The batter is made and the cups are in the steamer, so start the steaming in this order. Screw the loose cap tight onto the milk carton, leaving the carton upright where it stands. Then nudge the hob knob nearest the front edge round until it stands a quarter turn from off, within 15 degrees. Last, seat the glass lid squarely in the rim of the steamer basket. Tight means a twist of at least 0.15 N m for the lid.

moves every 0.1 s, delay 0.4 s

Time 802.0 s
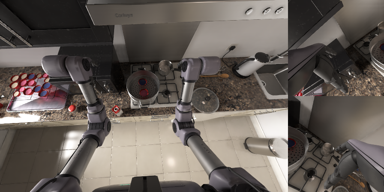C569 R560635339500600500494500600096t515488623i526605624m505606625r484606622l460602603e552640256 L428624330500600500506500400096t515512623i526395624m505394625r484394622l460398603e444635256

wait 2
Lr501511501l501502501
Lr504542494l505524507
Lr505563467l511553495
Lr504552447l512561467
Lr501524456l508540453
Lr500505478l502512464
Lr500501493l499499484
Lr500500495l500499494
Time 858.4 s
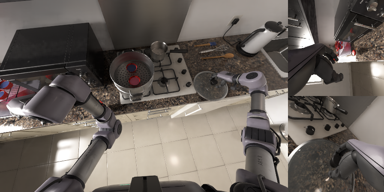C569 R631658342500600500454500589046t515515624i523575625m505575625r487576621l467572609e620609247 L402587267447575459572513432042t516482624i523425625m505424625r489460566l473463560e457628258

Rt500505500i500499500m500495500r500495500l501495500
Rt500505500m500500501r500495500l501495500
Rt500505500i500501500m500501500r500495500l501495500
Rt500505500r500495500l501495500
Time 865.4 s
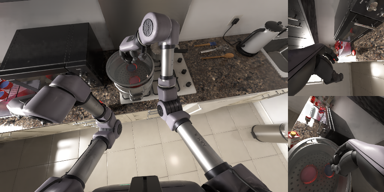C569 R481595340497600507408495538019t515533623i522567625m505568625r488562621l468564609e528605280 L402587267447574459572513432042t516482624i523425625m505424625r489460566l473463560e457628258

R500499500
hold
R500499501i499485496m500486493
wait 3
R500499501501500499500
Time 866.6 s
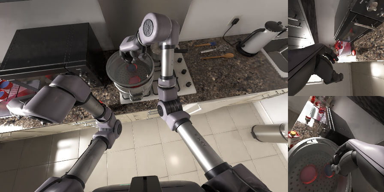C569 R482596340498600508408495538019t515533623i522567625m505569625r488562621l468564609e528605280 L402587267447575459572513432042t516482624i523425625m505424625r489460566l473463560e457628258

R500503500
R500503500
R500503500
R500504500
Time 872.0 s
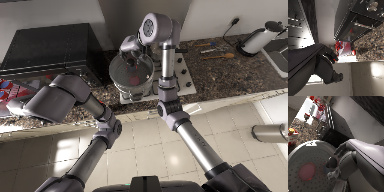C569 R484594341500599510408496539063t515508625i524586626m505586626r486586622l464586610e529605280 L402587267447575459572513432042t516482624i523425625m505424625r489460566l473463560e457628258

R538493506496509501500
R528495505497506500500
R518497503498505499500
R510498502
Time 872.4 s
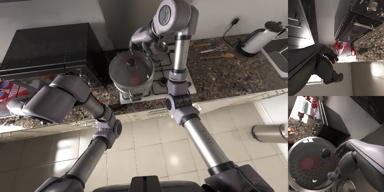C569 R498588344500600505414498550063t515508625i524586626m505586626r486586622l464586610e540601286 L402587267448575459572513432042t516482624i523425625m505424625r489460566l473463560e457628258

R504499501500501500500
hold
hold
hold
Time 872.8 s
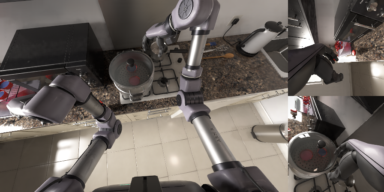C569 R511586345500600500420500560063t515508625i524586626m505586626r486586622l464586610e550599288 L402587267448575459572513432042t516482624i523425625m505424625r489460566l473463560e457628258

hold
hold
hold
hold
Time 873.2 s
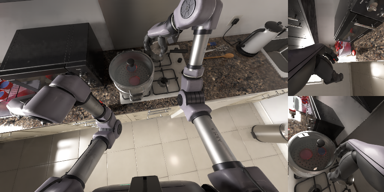C569 R512585346500600500420500560063t515508625i524586626m505586626r486586622l464586610e551599288 L402587267447575459572513432042t516482624i523425625m505424625r489460566l473463560e457628258

hold
hold
hold
hold
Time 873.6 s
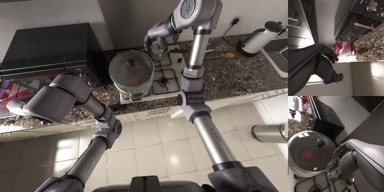C569 R512585346500600500420500560063t515508625i524586626m505586626r486586622l464586610e551599288 L402587267447575459572513432042t516482624i523425625m505424625r489460566l473463560e457628258

hold
hold
hold
hold
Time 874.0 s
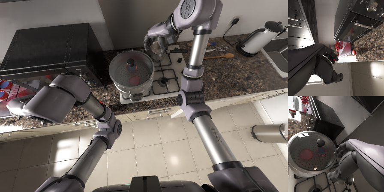C569 R512585346500600500420500560063t515508625i524586626m505586626r486586622l464586610e551599288 L402587267447575459572513432042t516482624i523425625m505424625r489460566l473463560e457628258

done
